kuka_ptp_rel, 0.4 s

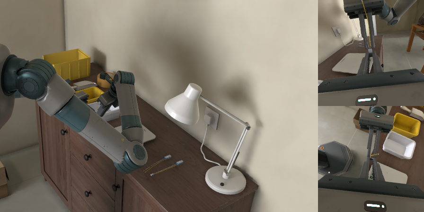R joints 0 47 12 127 76 -96 149, 455 -356 143, 26 45 -85, 87 -50 0, 12. L joints 50 -7 -71 57 -57 61 -88, 467 -335 113, -49 -85 -22, -87 50 0, 12. Torso joints 772. Camera -1080 -758 1114, 86 8 -50, 14 -99 8

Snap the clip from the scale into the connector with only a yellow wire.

R: PTP_REL {A1 -0.31, A2 -0.27, A3 -0.29, A4 -0.33, A5 -0.53, A6 0.42, A7 -0.51}
R: GRIP(0.5)
L: GRIP(0.0)
